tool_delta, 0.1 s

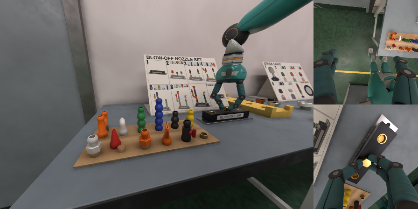R 264 107 382, 3 100 -3, 78 -4 -63, 10, tips 0 -14 146, 12 14 146, -12 13 146. L -335 -177 192, 0 100 0, 96 0 27, 126, tips 0 75 145, 12 -74 147, -12 -74 147. Base. Head -16 15. Camera 161, 0 26 97, 100 0 0

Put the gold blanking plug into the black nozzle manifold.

R501503501501500495499t500498500i500501501m500501501 L500500500 B500500500
